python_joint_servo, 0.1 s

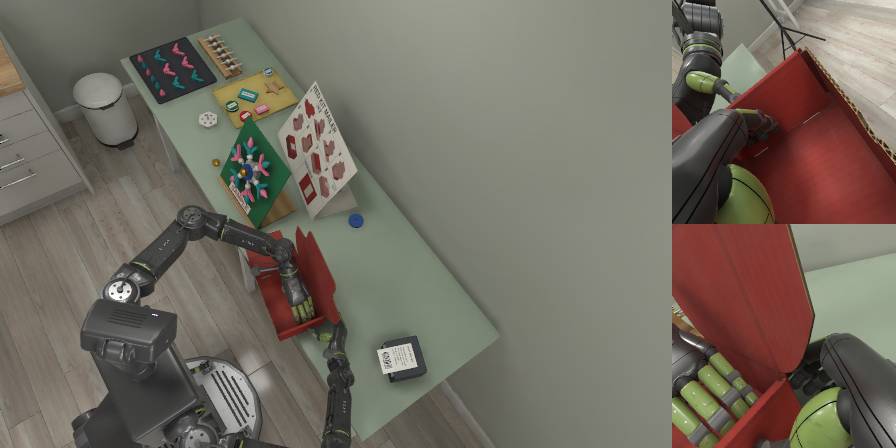R joints 82 48 -113 93 23 16 122, 513 -69 901, -18 86 -48, 97 24 7, 58, tips 16 9 124, 21 82 126, 4 82 126, -13 82 121, -27 85 109. L joints 76 31 -86 84 -67 59 121, 473 30 872, -1 -9 -100, 16 98 -9, 96, tips 15 23 117, 22 -112 120, 4 -113 121, -13 -116 116, -28 -114 95. Torso joints 397. Base. Camera 170 -390 2444, 34 33 -88, 82 -57 10
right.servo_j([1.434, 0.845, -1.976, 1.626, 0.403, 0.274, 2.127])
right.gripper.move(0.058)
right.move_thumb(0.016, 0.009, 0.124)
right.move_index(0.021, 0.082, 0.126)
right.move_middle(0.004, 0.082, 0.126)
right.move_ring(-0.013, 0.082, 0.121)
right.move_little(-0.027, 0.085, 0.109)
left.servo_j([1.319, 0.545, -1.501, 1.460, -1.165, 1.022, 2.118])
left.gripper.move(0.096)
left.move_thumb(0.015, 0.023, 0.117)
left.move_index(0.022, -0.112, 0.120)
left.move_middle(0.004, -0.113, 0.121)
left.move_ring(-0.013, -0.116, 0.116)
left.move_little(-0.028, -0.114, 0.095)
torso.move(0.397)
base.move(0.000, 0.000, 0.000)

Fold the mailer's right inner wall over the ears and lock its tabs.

right.servo_j([1.398, 0.837, -1.926, 1.649, 0.423, 0.223, 2.104])
right.gripper.move(0.043)
right.move_thumb(0.027, 0.025, 0.123)
right.move_ring(-0.013, 0.083, 0.121)
left.servo_j([1.327, 0.513, -1.521, 1.461, -1.185, 1.017, 2.142])
left.move_thumb(0.016, 0.023, 0.117)
left.move_index(0.020, -0.122, 0.116)
left.move_middle(0.004, -0.127, 0.115)
left.move_ring(-0.012, -0.124, 0.113)
left.move_little(-0.028, -0.115, 0.095)
